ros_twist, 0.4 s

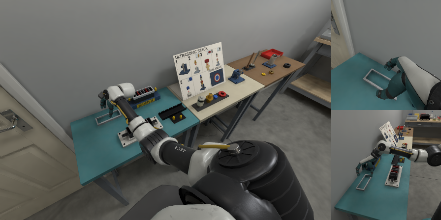R 673 -154 75, 6 42 -91, 100 -1 6, 71, tips 15 4 124, 24 90 126, 7 90 125, -10 41 66, -21 40 59. Base. Head -41 47. Camera 54 -56 653, 51 -45 -73, -66 -75 0

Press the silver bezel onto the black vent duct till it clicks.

twist: {linear: {x: 0.025, y: 0.004, z: -0.048}, angular: {x: 0.15, y: 0.14, z: -0.28}}
gripper: {position: 0.071}
thumb: {thumb_x: 0.000, thumb_y: 0.000, thumb_z: 0.000}
index: {index_x: 0.000, index_y: 0.000, index_z: 0.000}
middle: {middle_x: 0.000, middle_y: 0.000, middle_z: 0.000}
ring: {ring_x: 0.000, ring_y: 0.000, ring_z: 0.000}
little: {little_x: 0.000, little_y: 0.000, little_z: 0.000}
cmd_vel: {linear: {x: 0.000, y: 0.000}, angular: {z: 0.000}}
head: {pan: 0.00, tilt: 0.00}
